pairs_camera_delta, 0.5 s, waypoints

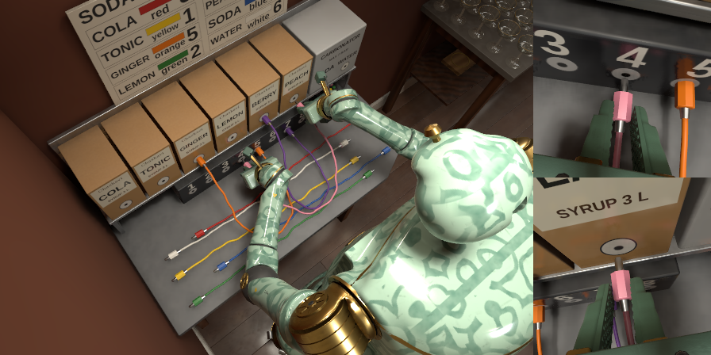R 115 -213 1251, -42 -13 90, 78 -57 28, 17. L -51 -30 1288, -37 -16 92, 83 -49 25, 17. Base. Camera 1212, 2 -43 -90

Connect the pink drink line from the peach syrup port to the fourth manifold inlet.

R: position x=-17 y=-27 z=+11 rotation rx=+0.0 ry=-0.2 rz=-0.3 grip=-17 | L: position x=-17 y=-20 z=+9 rotation rx=+0.0 ry=+0.2 rz=+0.3 grip=-17 | base forward=-1 left=+0 turn_left=+0.0
